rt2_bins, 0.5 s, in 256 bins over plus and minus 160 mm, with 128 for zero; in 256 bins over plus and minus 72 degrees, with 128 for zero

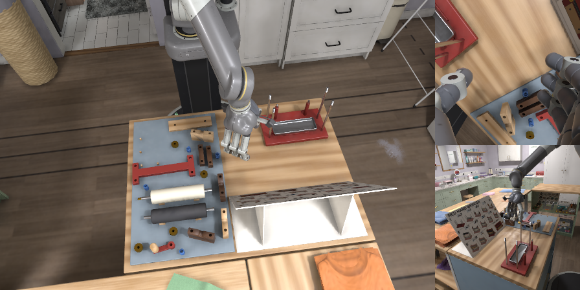R 562 133 154, -3 14 -99, 78 -61 -11, 98, tips 0 -62 176, 30 59 178, 0 59 178, -30 59 178. Base. Camera 1158 -5 1055, -54 4 -84, 13 99 -4

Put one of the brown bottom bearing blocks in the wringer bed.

0 132 92 129 134 147 66 90 128 128 128 128 128 128 128 128 128 128 128 128 128 128 128
